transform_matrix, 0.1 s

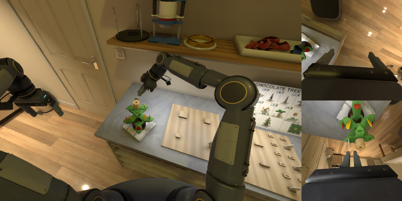R 548 47 1150, -3 58 -82, -100 -6 0, 10. L 400 464 1163, 0 0 -100, 0 100 0, 110. Base. Camera 54 -1 1586, 70 -2 -71, -3 -100 0
right matrix: 0.053 -0.998 -0.032 0.548 -0.815 -0.062 0.576 0.047 -0.577 -0.005 -0.817 1.150; gripper: 0.010
left matrix: -1.000 0.000 -0.002 0.400 0.000 1.000 0.000 0.464 0.002 0.000 -1.000 1.163; gripper: 0.110
base: 0.000 0.000 0.000

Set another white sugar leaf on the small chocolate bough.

right matrix: 0.043 -0.999 -0.024 0.548 -0.816 -0.049 0.576 0.043 -0.576 -0.005 -0.817 1.150
